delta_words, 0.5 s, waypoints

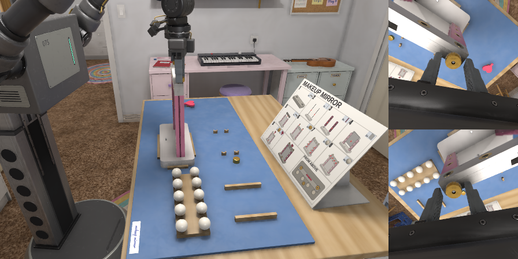R -43 251 807, 0 100 0, 11 0 99, 40. L -69 250 1015, 0 100 0, -43 0 90, 40. Base. Camera 1386, 0 48 88, 100 0 0

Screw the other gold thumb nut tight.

R right 1 ccw 38 L ccw 38 B500500500
